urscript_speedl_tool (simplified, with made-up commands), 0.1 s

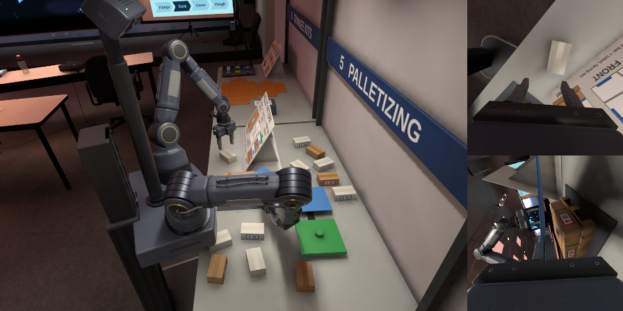R 49 806 932, -40 8 91, -11 98 -13, 1. L -95 788 1250, 0 100 0, 76 1 65, 66. Base. Camera 919, -4 57 82, 100 7 0

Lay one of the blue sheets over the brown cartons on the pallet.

right: speedl(in_tool([-0.087, 0.005, 0.049, -0.10, -0.70, -0.08]), a=5)
right: rq_move(255)
left: speedl(in_tool([0.000, 0.000, 0.000, 0.00, 0.00, 0.00]), a=5)
left: rq_move(102)
set_base([0.000, 0.000, 0.00])
